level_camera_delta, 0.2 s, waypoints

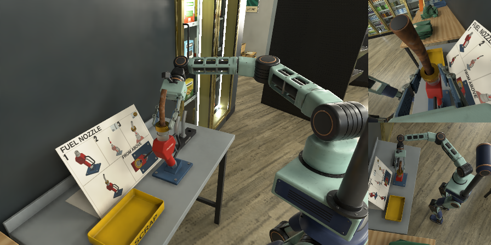R -81 437 816, -25 59 -77, -95 -1 31, 53. Camera 720, 0 47 88, 100 0 0

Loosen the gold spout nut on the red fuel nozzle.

R501501499500515501519
